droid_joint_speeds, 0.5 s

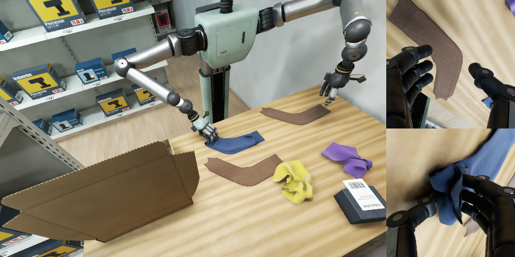R joints 86 89 -126 133 -18 -21 74, 413 -275 24, 49 36 -80, 64 47 61, 20, tips 0 -18 143, 23 20 145, 0 20 145, -23 20 146. L joints 120 45 -124 97 -75 19 -86, 550 310 182, 0 0 -100, 71 -71 0, 50, tips 0 35 145, 23 -33 147, 0 -33 146, -23 -33 147. Torso joints 735. Base. Camera 983 -494 805, -65 15 -74, 35 93 -12

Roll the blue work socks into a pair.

[-0.13, 0.06, -0.10, -0.04, 0.42, 0.12, -0.28, 0.94, 0.000, 0.009, 0.000, 0.000, -0.006, 0.001, 0.000, -0.007, 0.001, 0.000, -0.007, 0.001, 0.00, 0.00, 0.00, 0.00, 0.00, 0.00, 0.00, 0.60, 0.000, 0.000, 0.000, 0.000, 0.000, 0.000, 0.000, 0.000, 0.000, 0.000, 0.000, 0.000, 0.000, 0.000, 0.000, 0.000]
